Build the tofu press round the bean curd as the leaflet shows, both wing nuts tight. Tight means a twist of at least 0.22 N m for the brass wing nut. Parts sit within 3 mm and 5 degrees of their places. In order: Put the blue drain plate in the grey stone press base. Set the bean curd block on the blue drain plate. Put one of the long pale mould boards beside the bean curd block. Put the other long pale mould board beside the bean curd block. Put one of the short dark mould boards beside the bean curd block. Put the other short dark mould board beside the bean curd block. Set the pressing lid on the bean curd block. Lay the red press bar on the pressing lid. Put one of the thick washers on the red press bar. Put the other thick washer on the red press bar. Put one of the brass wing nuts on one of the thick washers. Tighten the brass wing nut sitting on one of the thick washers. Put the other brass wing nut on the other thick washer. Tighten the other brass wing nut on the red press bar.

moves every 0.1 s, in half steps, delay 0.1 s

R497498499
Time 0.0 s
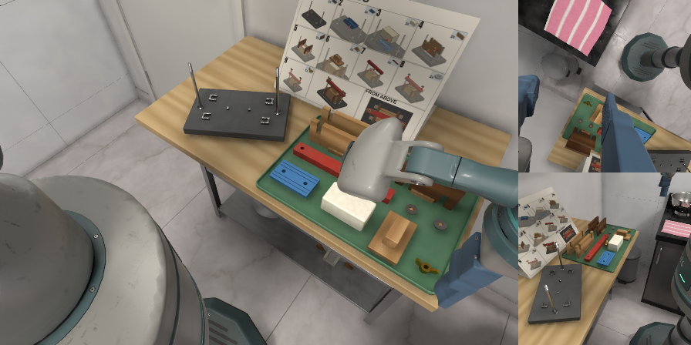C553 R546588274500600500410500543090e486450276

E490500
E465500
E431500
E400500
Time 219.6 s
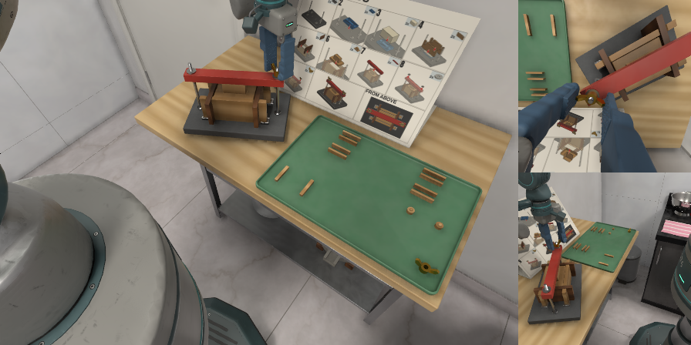C553 R502613415499600499453500588042e471482354

R514498502501568498500
R514498502501566498500
R512498500500554498500
R508498498500540498500
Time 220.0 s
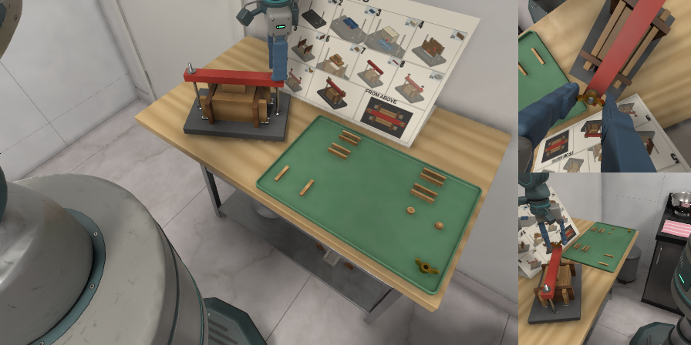C553 R505613415499600500501500600042e472483354

R504498500500522498500
R502498500500508500500
hold
hold
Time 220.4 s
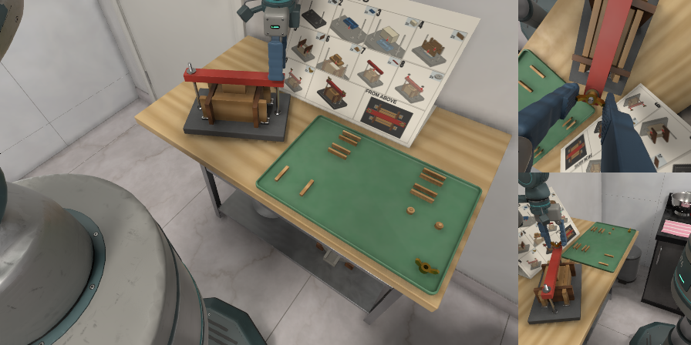C553 R505613415499600500515500599042e472483354

R500498498500500500500
hold
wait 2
R500498498500500500500
hold
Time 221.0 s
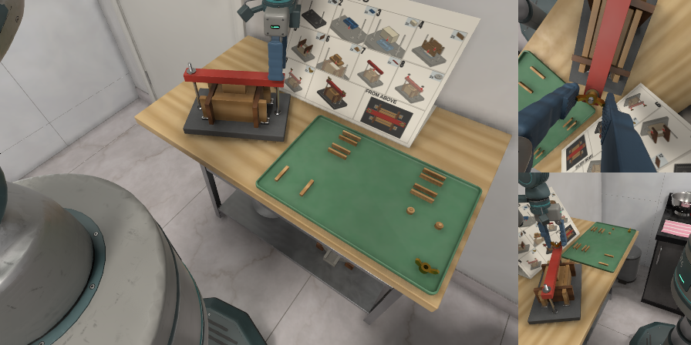C553 R505613415499600500516500599042e472483354

hold
hold
R498498498500498500515
R498498498500498500508
hold
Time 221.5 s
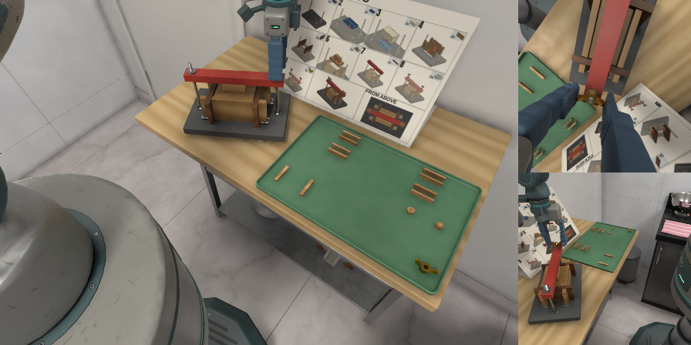C553 R505613415499600500516500599046e472483354

hold
hold
R496496499500482500500
R492496503500458500500
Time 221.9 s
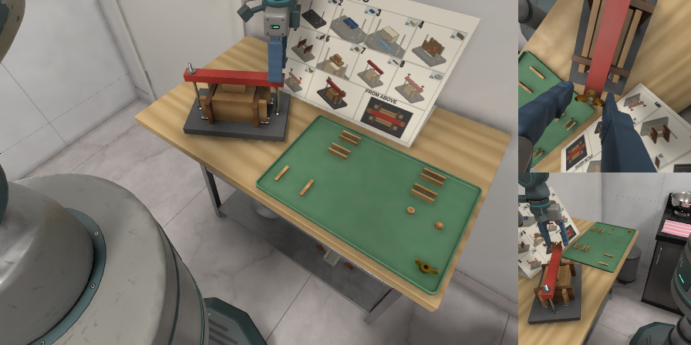C553 R505613415499600500511500599050e472483354

R486496504500434500500
R480498498500412500500
R479498491502398500500
R479496487502396501500
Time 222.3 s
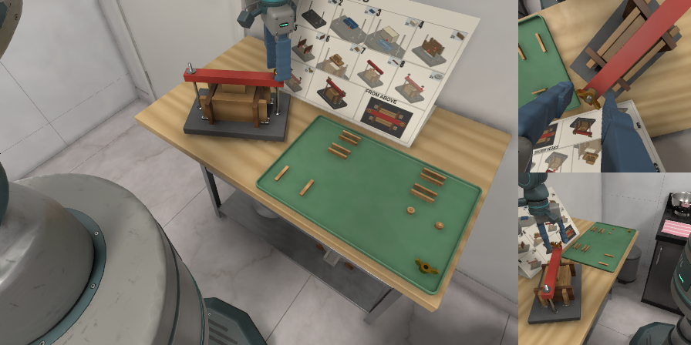C553 R502613415500600500452500588050e470482354

R482496483500396500500
R485496480500394500500
R488498479500394500500
R493498477500396500500
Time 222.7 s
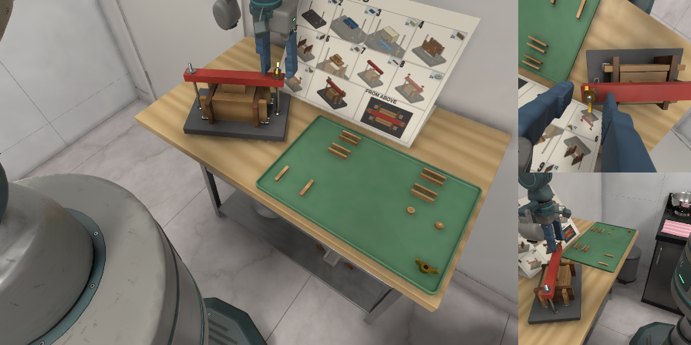C553 R499613412500600500404500527050e469479353

R497498476500396500500
R504496476500396500500
R507498475500396500500
R509498478500396500500
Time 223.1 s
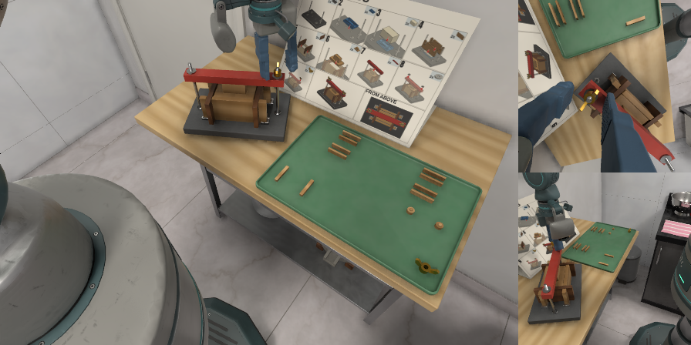C553 R499613407500600500413500451050e470476351

R512498482498396499500
R517496486498396499500
R517496492500406500500
R514498497500426500500
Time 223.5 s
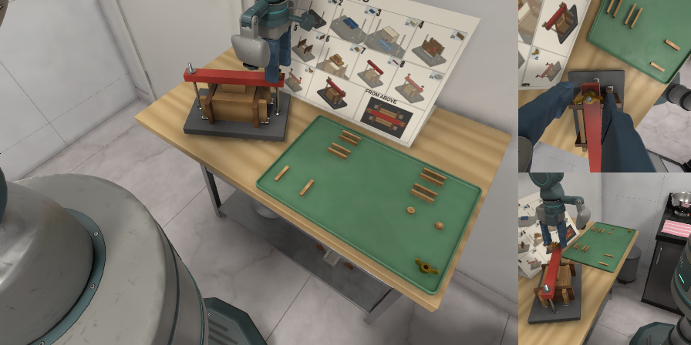C553 R502613404500600500470500405050e472476349

R508498499500454500500
R502498500500482500487
hold
hold
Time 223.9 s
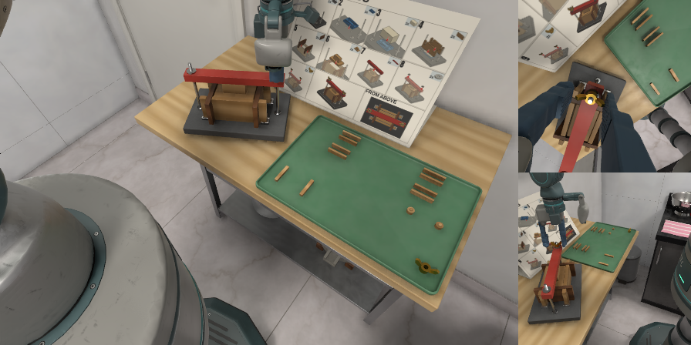C553 R504613404500600500490500401042e472477349

hold
hold
R500498496500500500493
R500498496500500500504
hold
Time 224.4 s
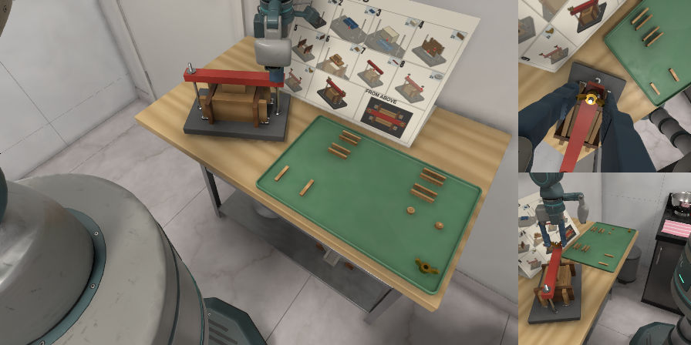C553 R504613404500600500490500401042e472477349

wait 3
R496498496500512500500
R494498499500526500500
R492498499500538500500
R490498500500548500500
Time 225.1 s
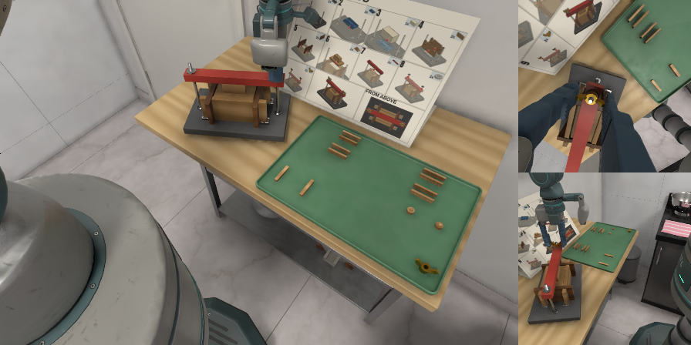C553 R503613404500600500477500403042e472476350

R490498501500552500500
R490496502500554500500
R490496503500554500500
R491496504500552500500
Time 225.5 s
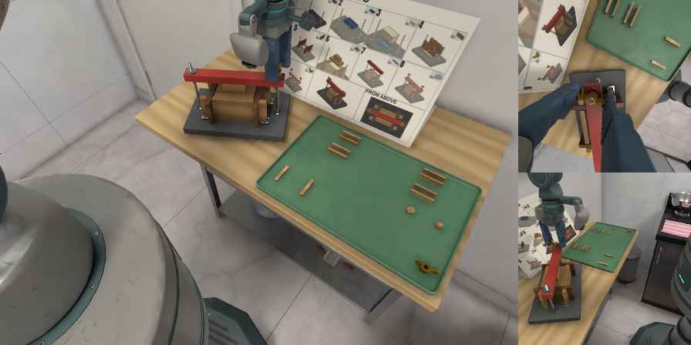C553 R501613405500600500441500419042e470476350

R493496503501552502500
R493496504501552501500
R495496506500552500500
R495496507500554500500
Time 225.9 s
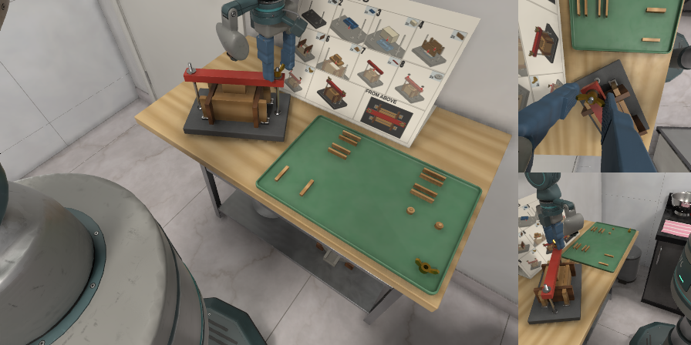C553 R500613407500600500415500447042e470477351

R496496507502554501500
R497496507502552501500
R498496508500552500500
R498496508500550500500
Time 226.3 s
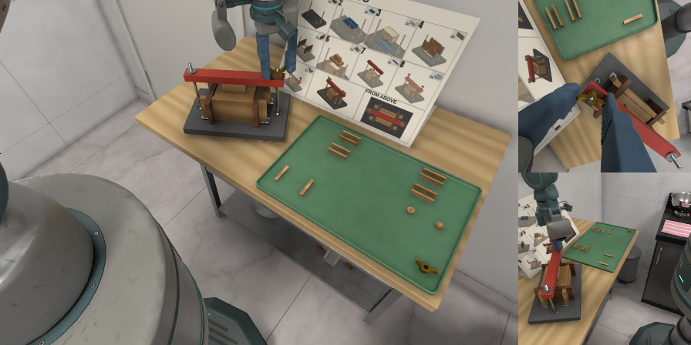C553 R499613409500600499401500485042e469478352

R499496506502538500500
R500496502502526500500
R500496502502518500500
R500496502500518498500
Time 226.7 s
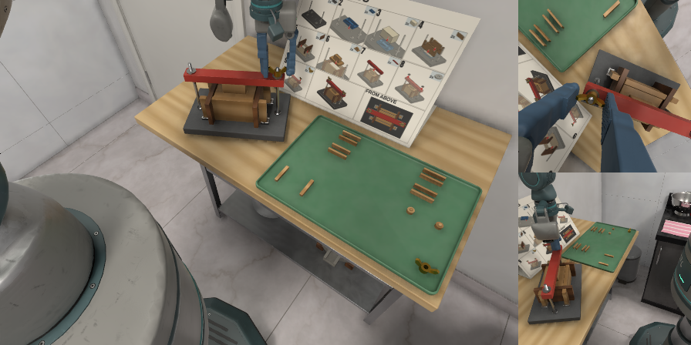C553 R499613410499600500401500511042e469478352

R500496502500518498500
R500496502500520500500
R501496504502532500500
R504496507502544500500
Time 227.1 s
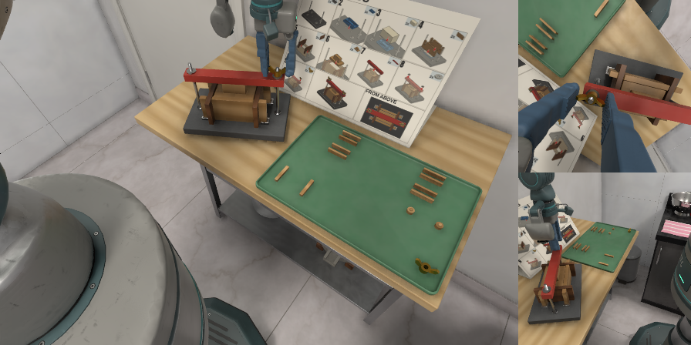C553 R499613411500600500403500526042e469479353

R504496507500550500500
R505496507500552500500
R506496506502554499500
R509496506502552499500
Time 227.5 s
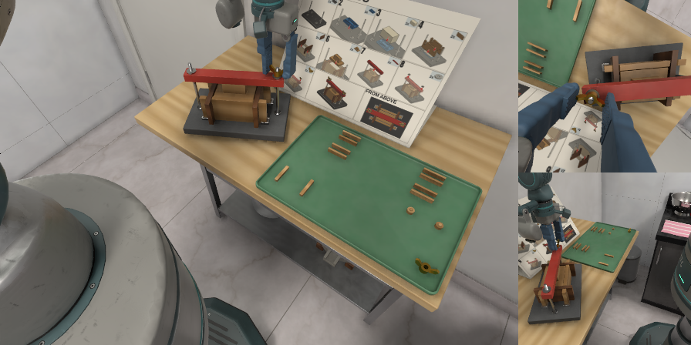C553 R500613413499600500420500560042e470480353

R509496505500552500500
R510496504500552500500
R510496503501552498500
R511496502501552498500
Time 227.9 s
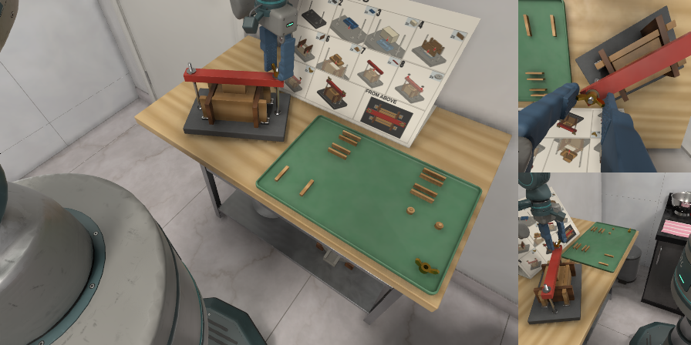C553 R502613414499600500450500587042e471481354

R511496501501552498500
R511496500501552498500
R511496499501552498500
R511496498500550500500
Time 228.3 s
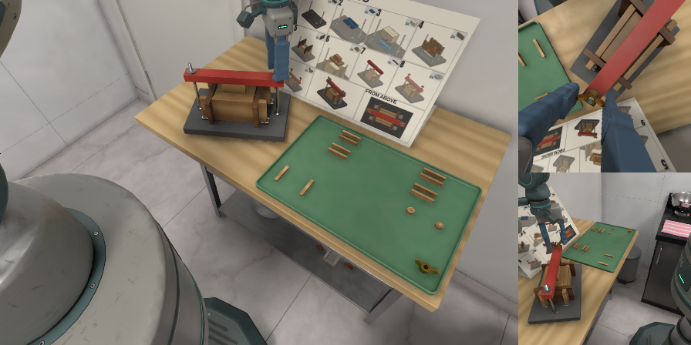C553 R504613415499600500487500599042e472482354

R510496497500542500500
R508496498500532498500
R506496497500516498500
hold
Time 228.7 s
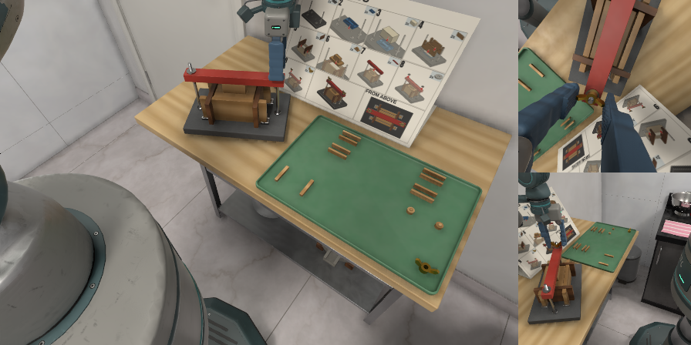C553 R505613415500600500516500599042e472482354

hold
R500498498500500500500
hold
hold
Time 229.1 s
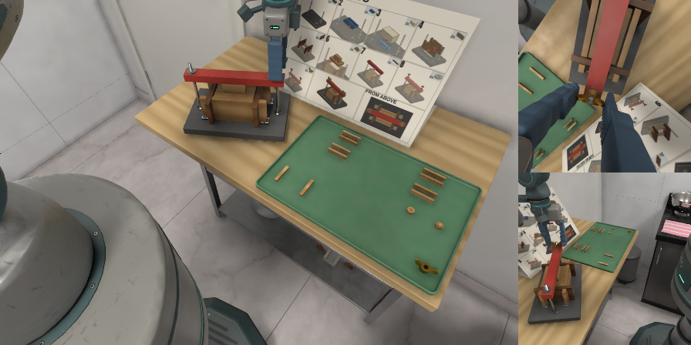C553 R506613415500600500518500598042e472482354

hold
R500498498500500500500
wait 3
R500498498500500500514
R500498498500500500508
hold
hold
R498496498500494500500
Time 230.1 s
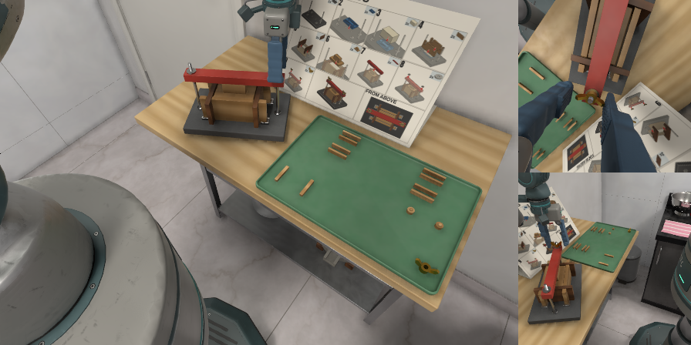C553 R506613415500600500518500598050e472482354

R494496501500472500500
R488496502500446500500
R484496499500422500500
R480496495500406500500
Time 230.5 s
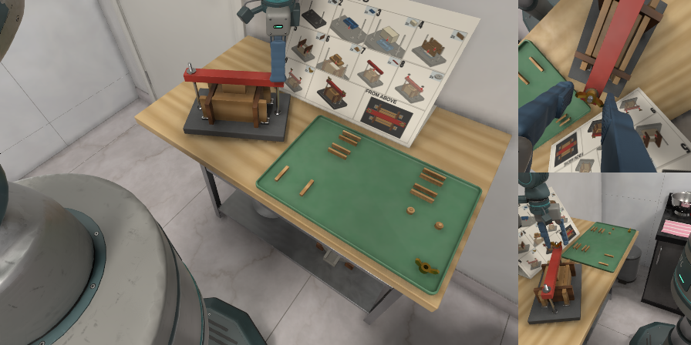C553 R504613416500600500490500599050e471482354

R480496490500398500500
R479498487500396500500
R482498484500398500500
R486498480500398500500
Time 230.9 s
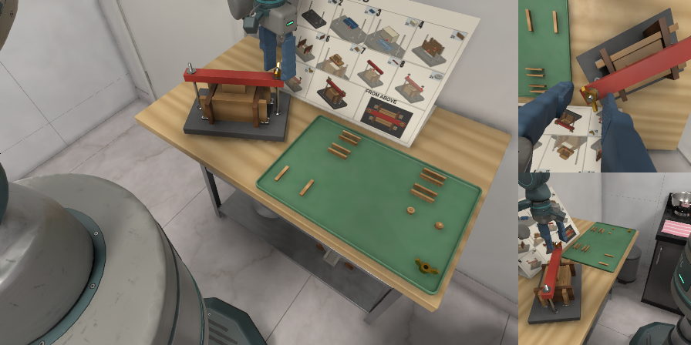C553 R500613414500600500424500565050e469480354

R491498477500396500500
R496498476500396500500
R499498478500398500500
R501496478500398500500
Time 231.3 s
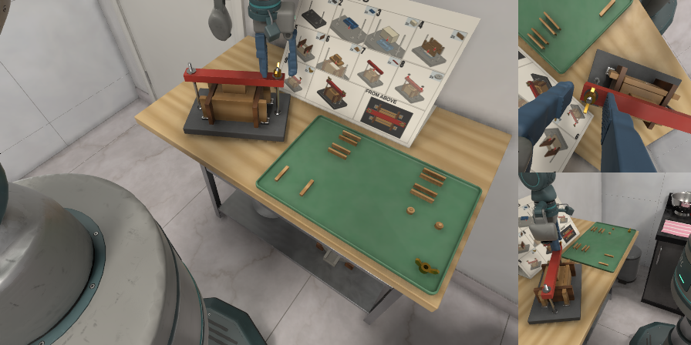C553 R499613409500600500400500493050e469477352

R506498479500398500500
R510498480500396500500
R513498482498396499500
R516496485499402499500
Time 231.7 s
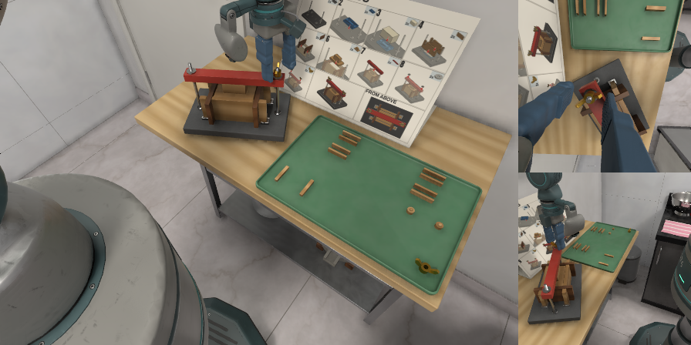C553 R500613405500600500434500425050e471476350

R516496491500418500500
R513496498500440500500
R506498500500468500500
R500498500500490500487
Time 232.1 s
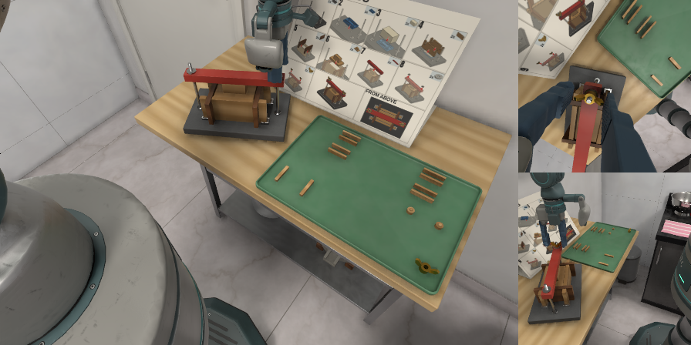C553 R503613404500600500482500402050e472476349

hold
hold
hold
hold
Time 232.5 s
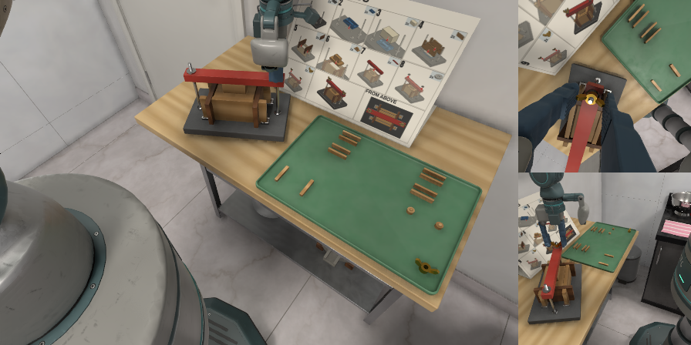C553 R503613404500600500484500401042e472476349

R499496496500502500493
R499496496500502500504
hold
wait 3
R496496499500512500500
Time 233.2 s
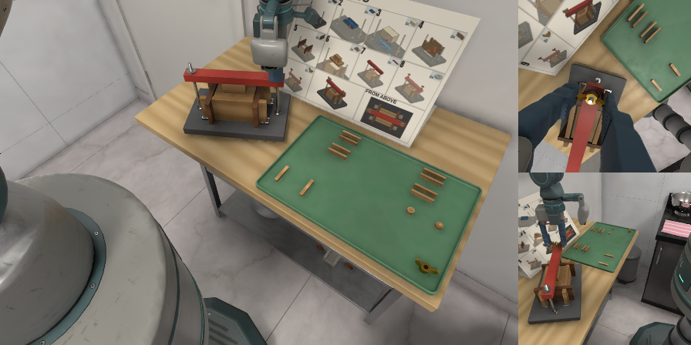C553 R503613404500600500483500401042e472476349

R494496499500526500500
R492496500500538500500
R490496501500546500500
R490496501500550500500
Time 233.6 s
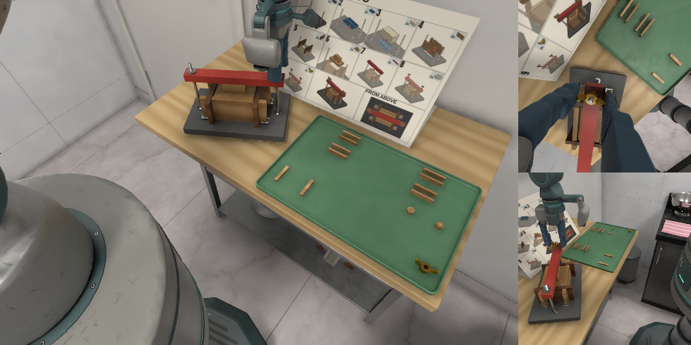C553 R502613405500600500462500407042e471476350

R490496502500552500500
R491496505500552500500
R492496506500552500500
R493496507501552501500
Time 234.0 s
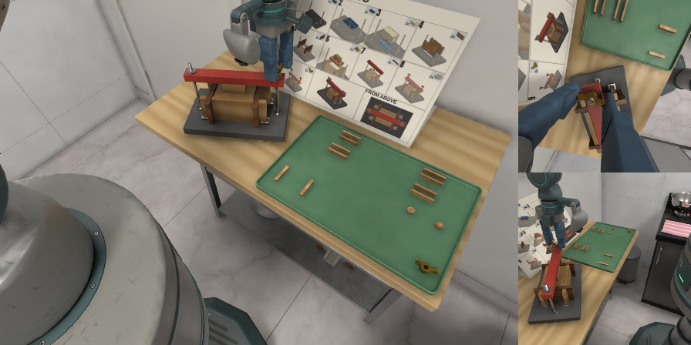C553 R501613406500600499430500429042e470477351

R493496507501550501500
R495496506500550500500
R496496507500552500500
R497496507502552501500
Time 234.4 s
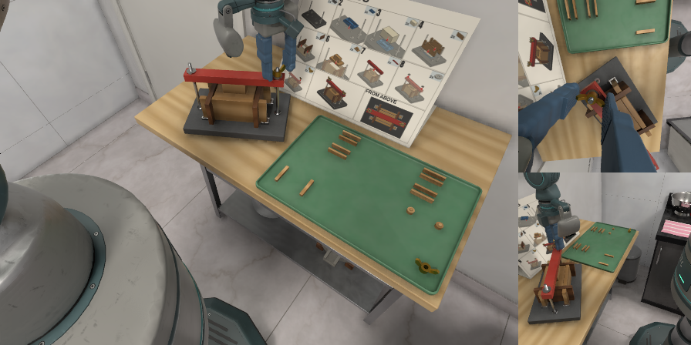C553 R499613408500600499408500461042e470477351

R497496508503552499500
R498496508502550499500
R499496508500550500500
R502496508500552500500
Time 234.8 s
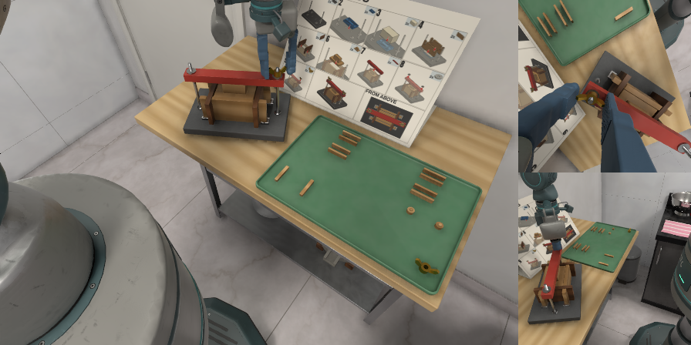C553 R499613410500600500400500498042e469478352

R502496510502552500500
R503496510502552500500
R504496509502550500500
R505496507502550499500
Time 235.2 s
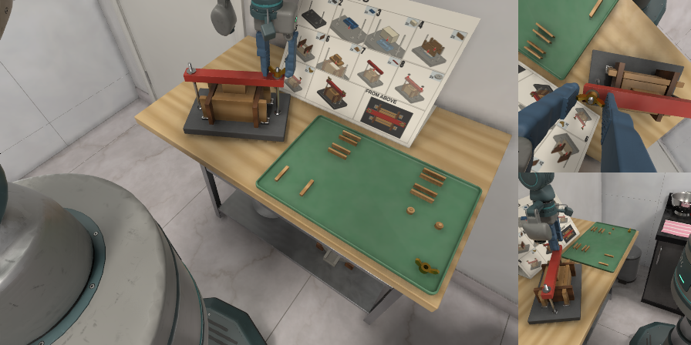C553 R499613412499600499407500537042e470479353

R506496508502550499500
R507496508500552500500
R507496507500552500500
R508496506502550499500
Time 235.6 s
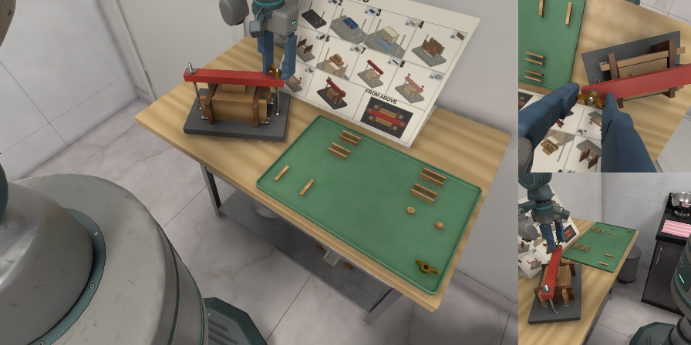C553 R501613414499600499428500570042e470481354

R509496505500550497500
R509496504501550498500
R510496504501550498500
R511496501501552498500
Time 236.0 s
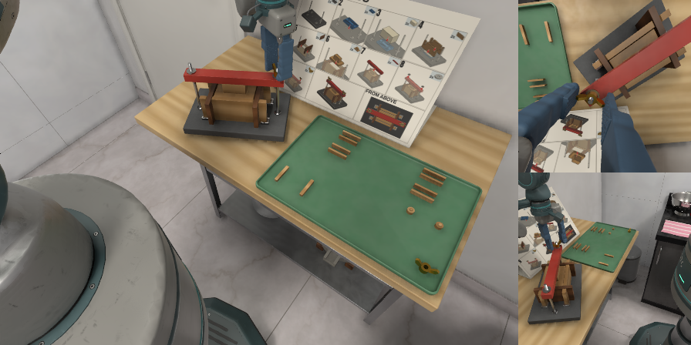C553 R502613415499600500460500592042e471482354

R511496500500552500500
R511496499500550500500
R511496498500548498500
R510496499500542498500
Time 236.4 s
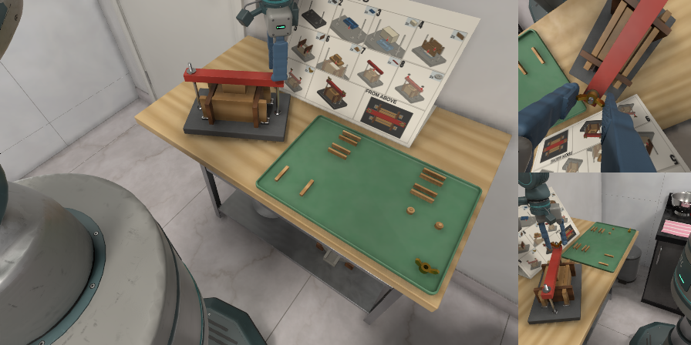C553 R504613415499600500497500600042e472482354

R508496498500532498500
R504496498500516500500
R502496498500504500500
hold
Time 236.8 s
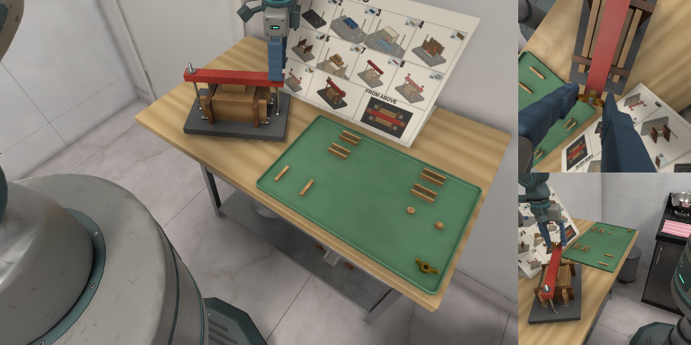C553 R505613415499600500517500599042e472483354

hold
R502496498500498500514
R502496498500498500508
hold
hold
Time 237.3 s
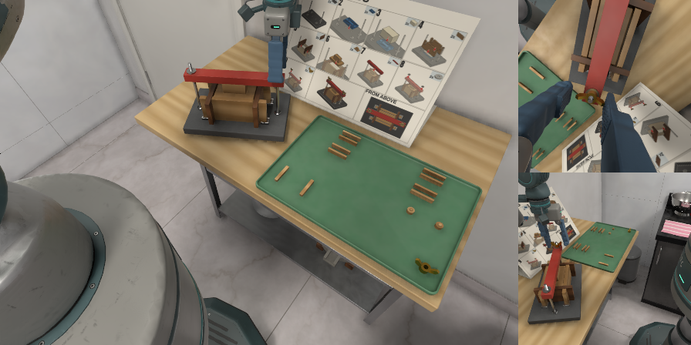C553 R506613415499600500517500599055e473482354

R496498499500486498500
R490498504500464498500
R484496504500440500500
R480496499500416500500
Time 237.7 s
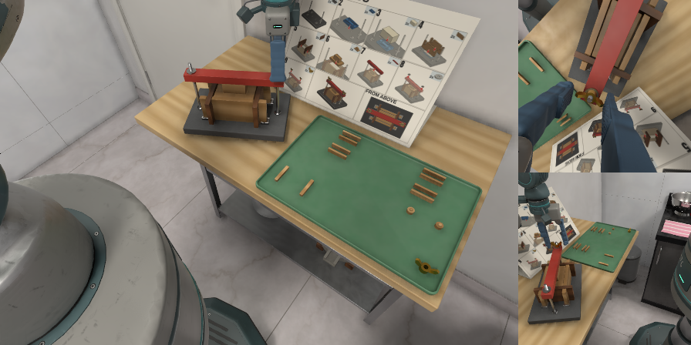C553 R504613416500600500492500600050e471482354

R479496492500402500500
R478498488500398500500
R481496484500396500500
R484498481499396502500
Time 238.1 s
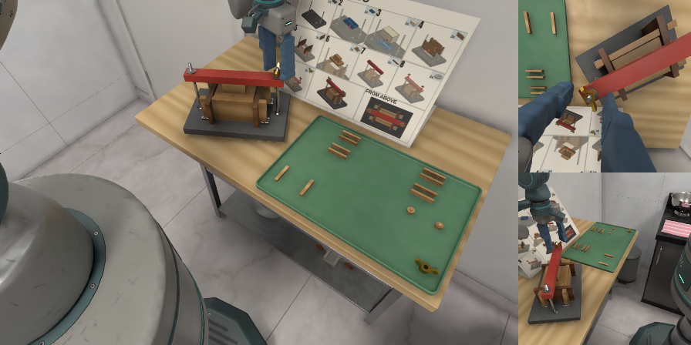C553 R500613414500600500426500567050e469480354

R490498480499398501500
R491498477500398500500
R496496476500398500500
R498496476500398500500
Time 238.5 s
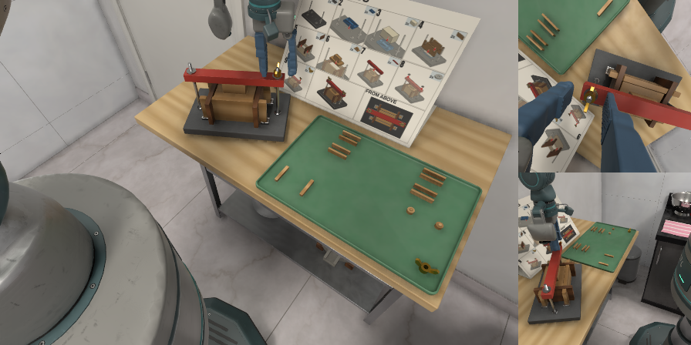C553 R498613410500600500400500496050e469477352

R503498476500398500500
R507498479500398500500
R513498482500396500500
R516498484500396500500
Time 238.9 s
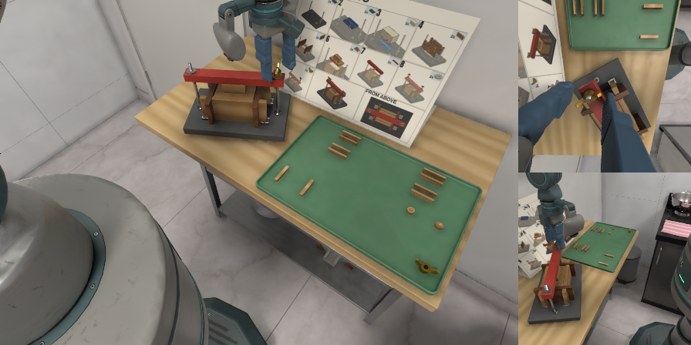C553 R500613405500600501431500427050e470476350

R516498488499408499500
R514496496499426498500
R509496501500452500500
R504498499500480500500
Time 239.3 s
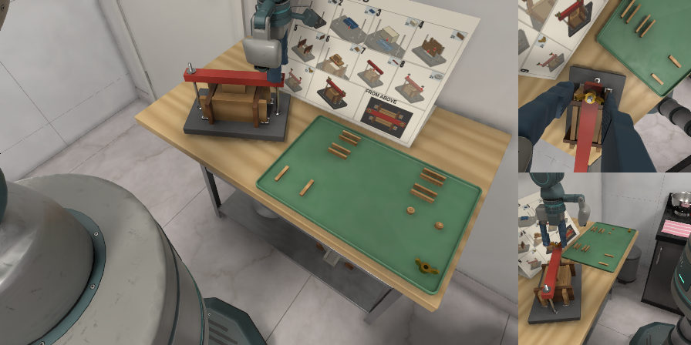C553 R503613404500600500480500402050e472476349

R500498498500496500487
hold
hold
hold
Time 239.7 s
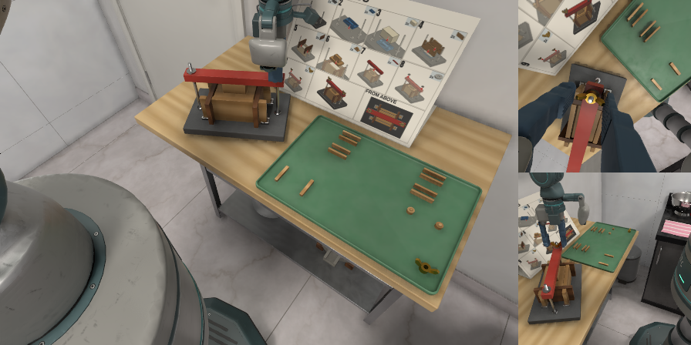C553 R503613404500600500482500402042e472476349

hold
hold
R497498496500500500493
R497498496500500500504
hold
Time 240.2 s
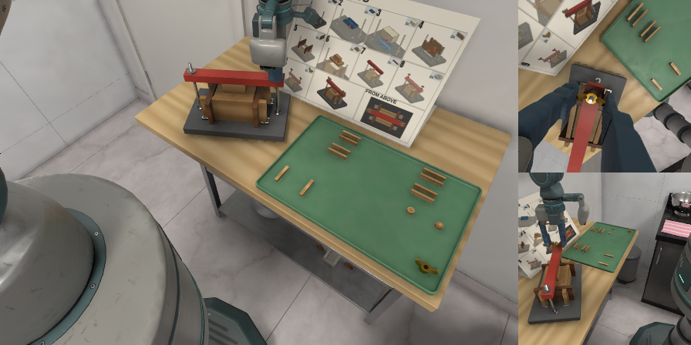C553 R503613404500600500482500402042e472476349

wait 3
R495498497500512500500
R494498499500526500500
R492498500500538500500
R490498501500546500500
